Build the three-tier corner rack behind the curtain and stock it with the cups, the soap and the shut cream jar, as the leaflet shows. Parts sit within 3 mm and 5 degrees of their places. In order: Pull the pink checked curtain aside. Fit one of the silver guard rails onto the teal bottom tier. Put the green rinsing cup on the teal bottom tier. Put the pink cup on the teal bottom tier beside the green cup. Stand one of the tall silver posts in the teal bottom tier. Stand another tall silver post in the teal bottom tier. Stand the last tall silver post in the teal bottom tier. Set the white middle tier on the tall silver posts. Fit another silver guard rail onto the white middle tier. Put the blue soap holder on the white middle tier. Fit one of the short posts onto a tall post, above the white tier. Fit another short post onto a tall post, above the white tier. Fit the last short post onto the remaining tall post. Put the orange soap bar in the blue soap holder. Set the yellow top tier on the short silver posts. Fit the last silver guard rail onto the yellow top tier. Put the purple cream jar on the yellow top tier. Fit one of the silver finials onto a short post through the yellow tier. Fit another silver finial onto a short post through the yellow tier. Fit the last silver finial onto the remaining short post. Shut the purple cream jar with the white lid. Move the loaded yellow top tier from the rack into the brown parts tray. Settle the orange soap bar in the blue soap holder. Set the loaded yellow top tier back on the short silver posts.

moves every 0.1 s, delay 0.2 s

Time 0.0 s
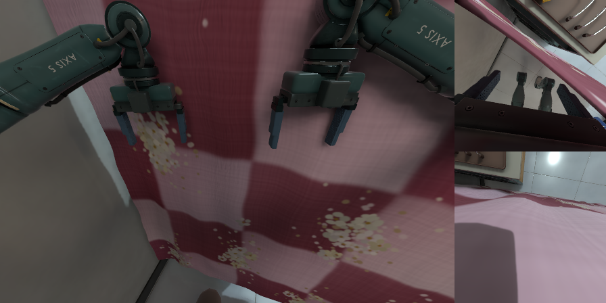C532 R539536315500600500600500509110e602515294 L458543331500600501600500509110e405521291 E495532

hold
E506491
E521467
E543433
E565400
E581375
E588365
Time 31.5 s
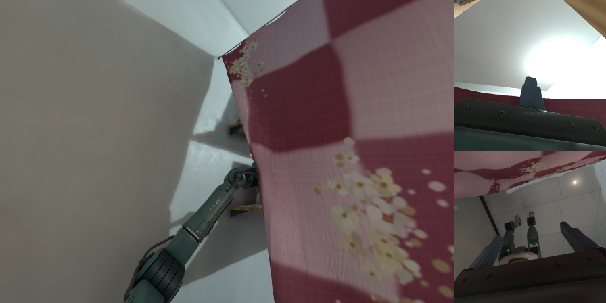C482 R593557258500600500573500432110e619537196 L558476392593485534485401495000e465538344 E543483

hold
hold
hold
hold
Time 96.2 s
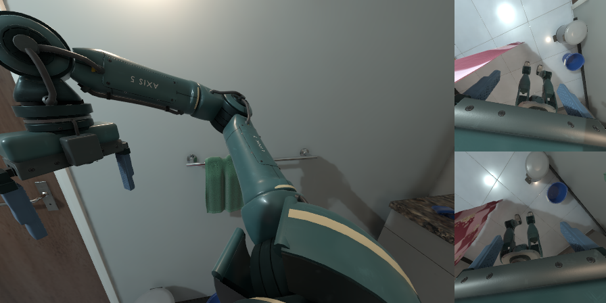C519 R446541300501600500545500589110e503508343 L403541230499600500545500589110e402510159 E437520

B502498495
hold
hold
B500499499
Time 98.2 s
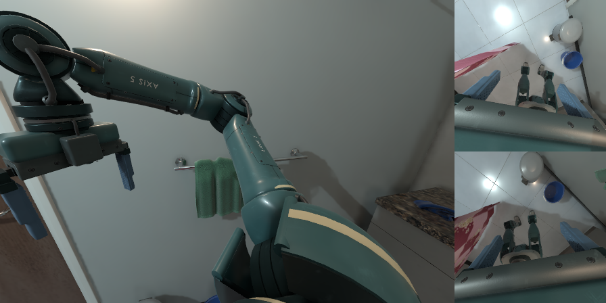C519 R446541300501600500545500589110e503508343 L403541230499600500545500589110e402510159 E437520

B503496492
B504496491
B504496491
B504496491
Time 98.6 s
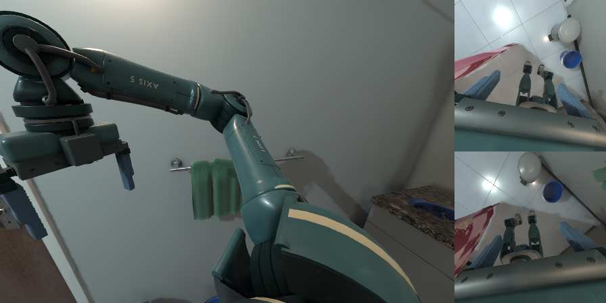C519 R446541300500600500545500589110e503508343 L403541230499600500545500589110e402510159 E437520

B503496492
B503496492
B504496491
B504496491
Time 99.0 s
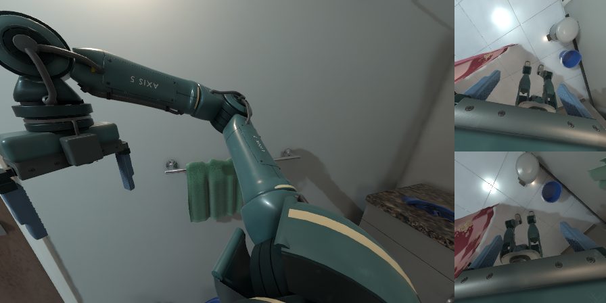C519 R446541300501600500545500589110e503508343 L403541230499600500545500589110e402510159 E437520

B504496491
B503495492
B503495492
B503496492
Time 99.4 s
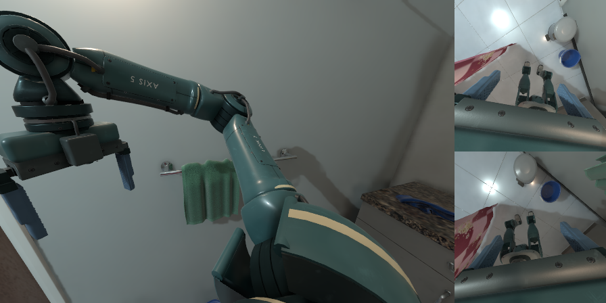C519 R446541300501600500545500589110e503508343 L403541230499600500545500589110e402510159 E437520

B504497492
B504497492
B503496492
B503496493
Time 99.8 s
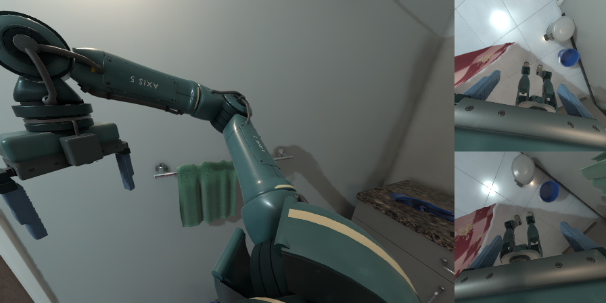C519 R446541300500600500545500589110e502508343 L403541230499600500545500589110e402510159 E437520

B503497493
B503497494
B502497494
B502497495
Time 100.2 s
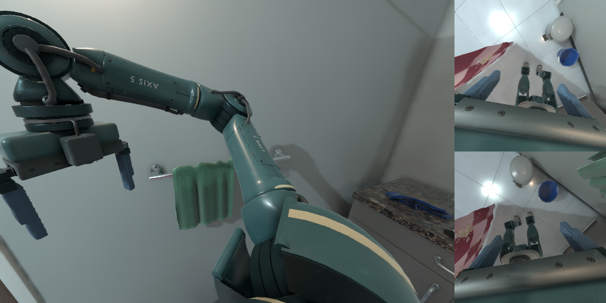C519 R446541300500600500545500589110e502508343 L403541230499600500545501589110e402510159 E437520

B502498495
B502498495
B502498496
B501498497
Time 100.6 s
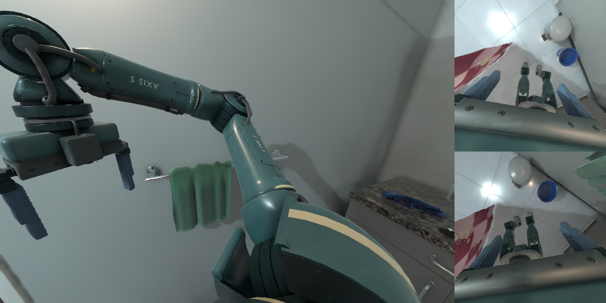C519 R446541300500600500545500589110e502508343 L403541230499600500545500589110e402510159 E437520

B501499497
hold
B501499498
hold
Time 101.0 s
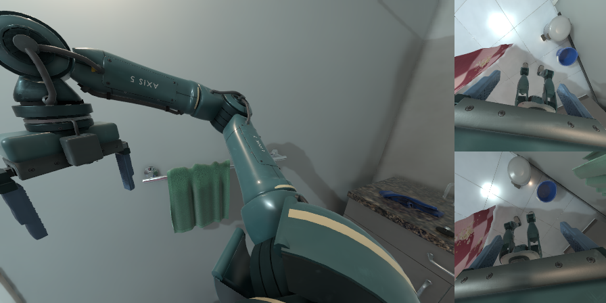C519 R446541300500600500545500589110e502508343 L403541230499600500545500589110e402510159 E437520

hold
B504496491
B511488474
B517479457
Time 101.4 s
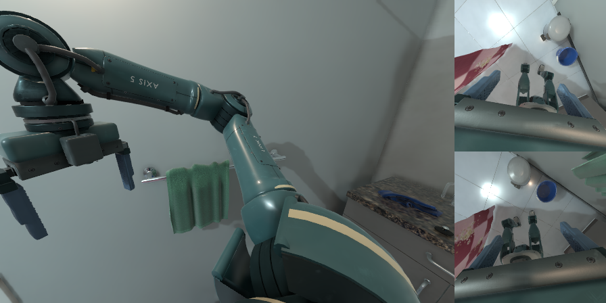C519 R446541300500600500545500589110e503508343 L403541230499600500545500589110e402510159 E437520

B521474449
B520474450
B516480461
B508490479
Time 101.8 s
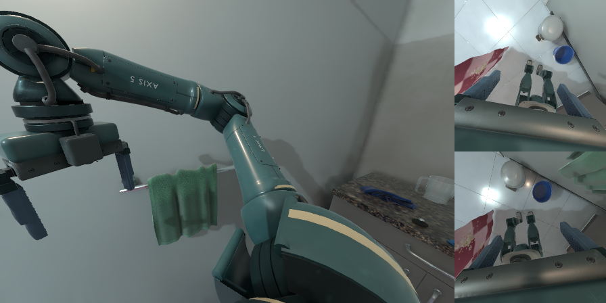C519 R446541300501600500545500589110e503508343 L403541230499600500545500589110e402510159 E437520

hold
hold
hold
hold
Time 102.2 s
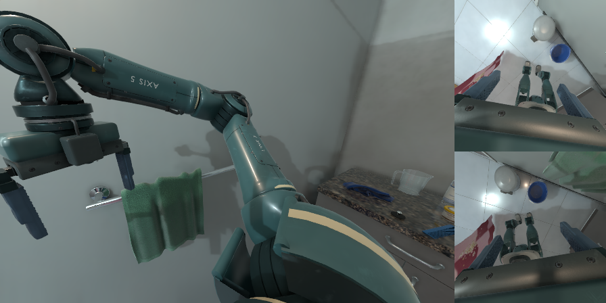C520 R446541300500600499545501589110e503508342 L403541230499600500545501589110e402510159 E437520

hold
hold
hold
hold
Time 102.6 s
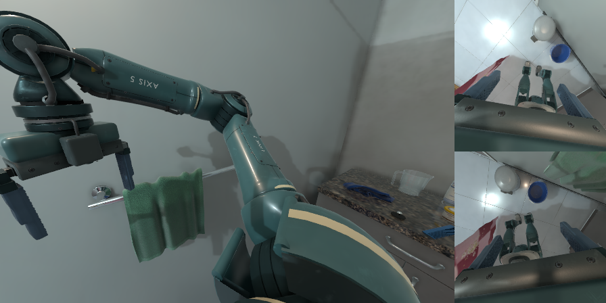C519 R446541300501600500545500589110e503508343 L403541230499600500545500589110e402510159 E437520

hold
hold
E505500
E520500
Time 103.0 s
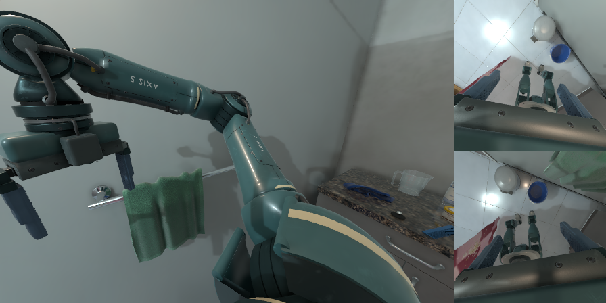C519 R446541300500600500545500589110e503508343 L403541230499600500545500589110e402510159 E437520

E543500
E570500
E597500
E622500
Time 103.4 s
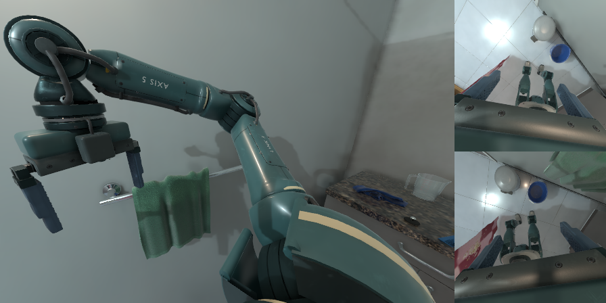C519 R451541303500600500551500586110e511508342 L403541236499600500551500586110e398510166 E441520

E643500
E659500
E670500
E676500
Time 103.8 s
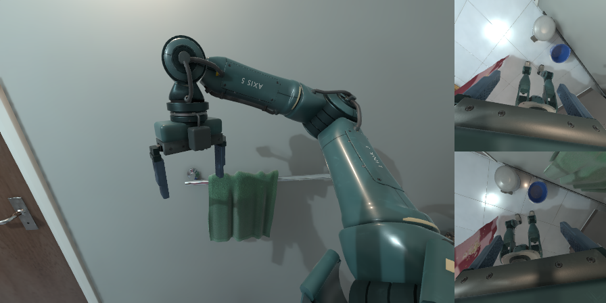C519 R492541317500600499585500553110e563508325 L419541279499600500584500554110e383510219 E468520

E677500
E673500
E662500
E647500
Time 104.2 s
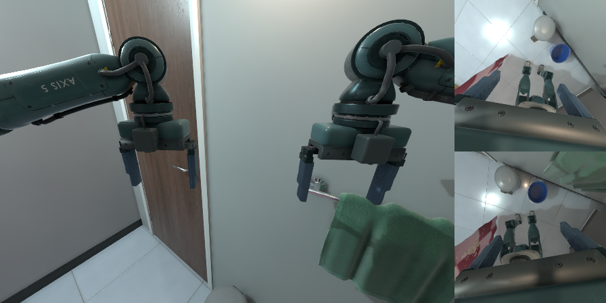C519 R556541298500600499599500483110e614508257 L477541319500600501599500483110e409510299 E510520

E626500
E602500
E575500
E546500
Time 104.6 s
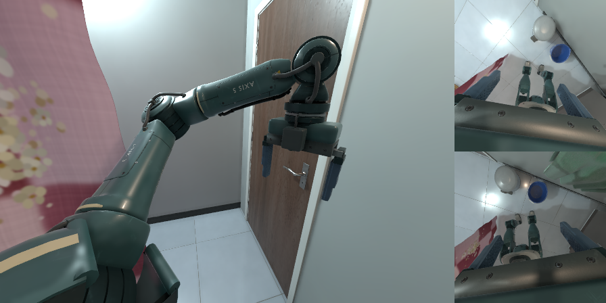C519 R590541249499600500568500426110e610508181 L539541314500600501568500427110e474510339 E547520

hold
hold
hold
hold
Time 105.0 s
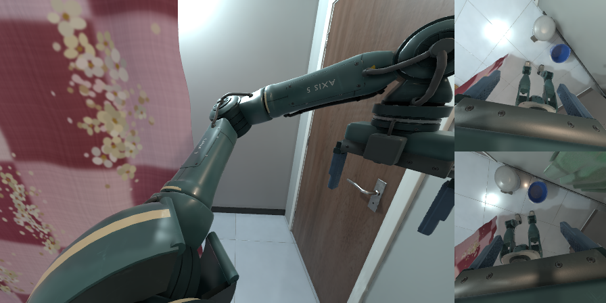C519 R593541225499600500546500411110e595508154 L561541301501600501547500412110e504510342 E562520

hold
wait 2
B504504501
B511512502
B519520503
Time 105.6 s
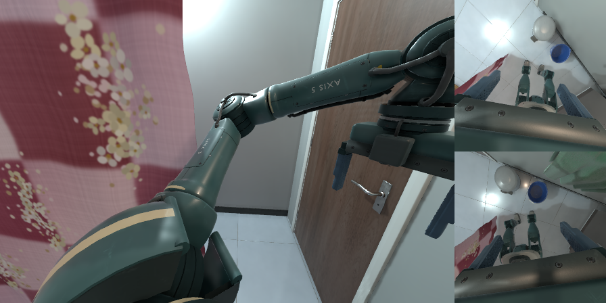C519 R593541224499600500545500411110e595508153 L562541300501600501546500411110e505510342 E563520

B524524504
B523523504
B517518503
B508509501
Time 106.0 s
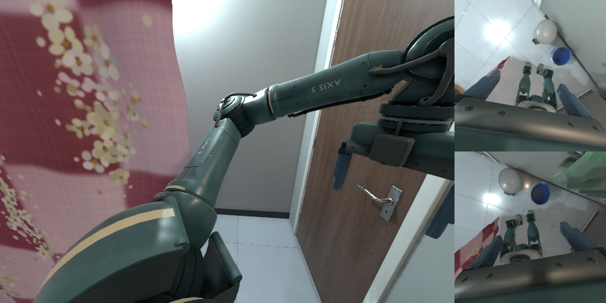C519 R593541224499600500545500411110e594508151 L562541300501600501546500411110e505510340 E563520

hold
B500499500
B501500500
B502502501
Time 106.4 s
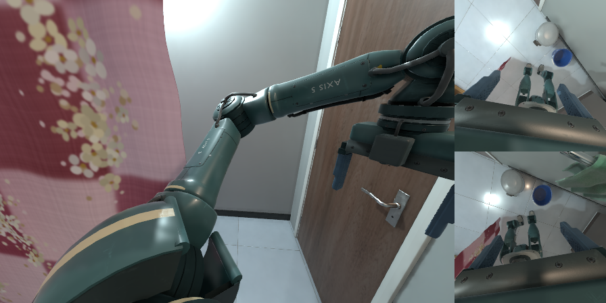C519 R593541224499600500545500411110e595508153 L562541300500600501546500411110e505510342 E563520

B503503501
B504504501
B504505500
B505505501
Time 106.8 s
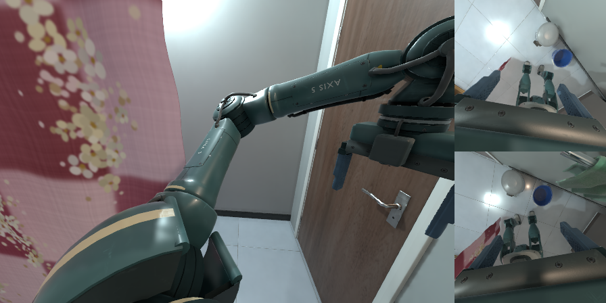C519 R593541224499600500545500411110e595508153 L562541300501600501546500411110e505510342 E563520

B506505501
B506506501
B506507501
B506507501
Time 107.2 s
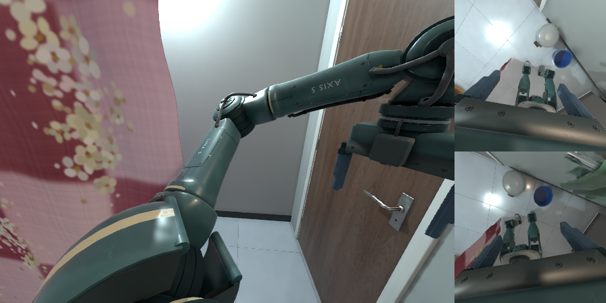C519 R593541224499600500545500411110e595508152 L562541300501600501546500411110e505510341 E563520

B507507501
B507507501
B507507501
B507507501
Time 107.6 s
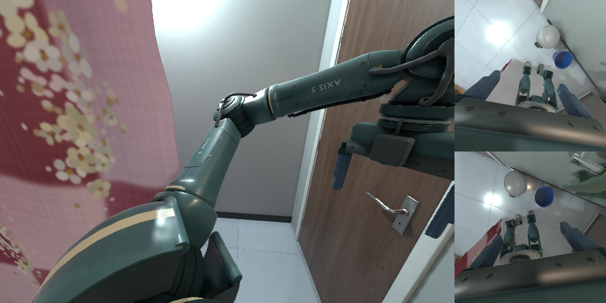C519 R593541224499600500545500411110e595508152 L562541300501600501546500411110e505510341 E563520

B508508501
B508508502
B508508502
B508508501
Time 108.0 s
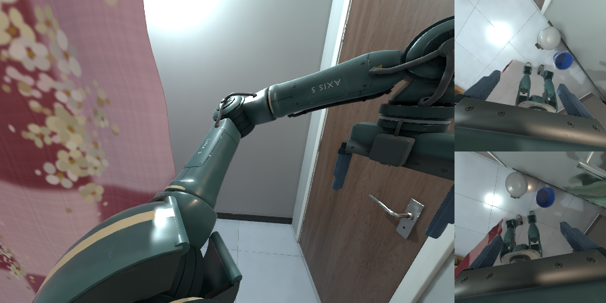C519 R593541224499600500545500411110e594508152 L562541300501600501546500411110e505510341 E563520

B508508501
B507507501
B507507501
B507507501
